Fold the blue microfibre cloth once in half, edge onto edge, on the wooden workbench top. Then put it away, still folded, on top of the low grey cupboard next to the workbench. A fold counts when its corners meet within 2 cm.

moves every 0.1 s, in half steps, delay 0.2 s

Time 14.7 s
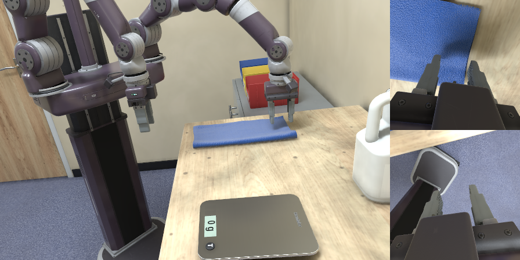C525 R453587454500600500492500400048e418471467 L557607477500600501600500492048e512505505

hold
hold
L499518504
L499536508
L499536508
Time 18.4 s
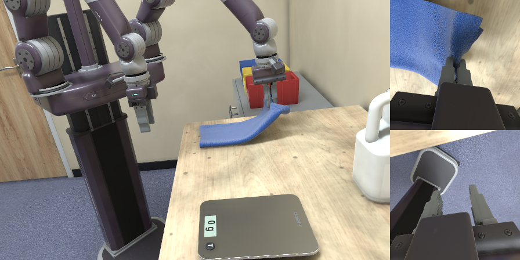C525 R453587454500600500492500400048e418471468 L549587479510600499599490492008e500484509

L472388502500500486500
L472388504500500486500
L471390508500500486500
L472396518500500486500
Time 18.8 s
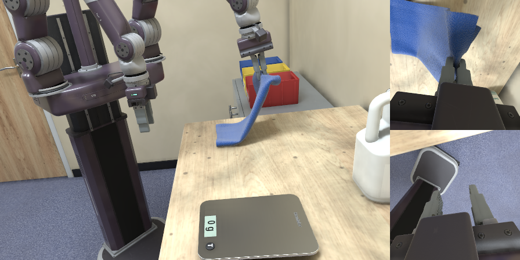C525 R453587454500600500492500400048e419471467 L543564479520598498598480492008e486468516

L472406528500500486500
R498498500 L472424544500498486500
L474444558500498486500
L476468572
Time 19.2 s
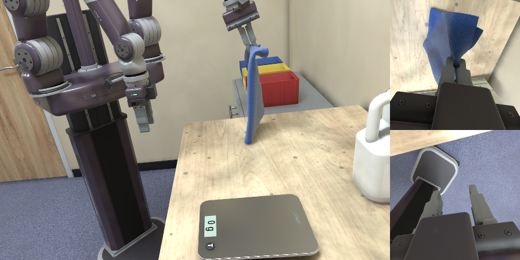C525 R453587454500600500492500400048e419471467 L538544485530595498595469492008e472458526

L477486584500498500500
L477498598501498504500
L477504608503500504500
L477508612503500504500
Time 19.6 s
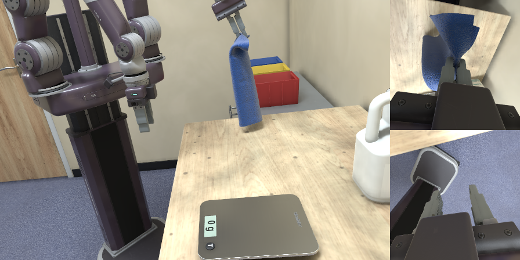C525 R453587454500600500492500400048e419471467 L534541500533594497594467493008e464455534

L477510612503498504500
L478514614503498504500
L477518612503498504500
L477526610503498504500
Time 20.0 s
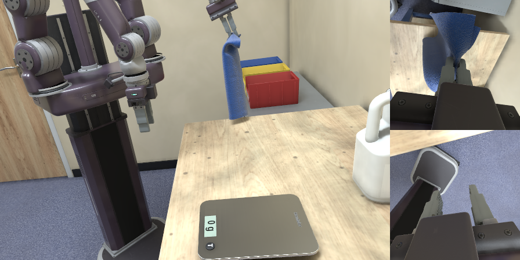C525 R453587454500600500492500400048e419471467 L530543523530595497595470493008e456453542

L477534608505498503500
L480538604505498505500
L481540598
L484546585503498504500
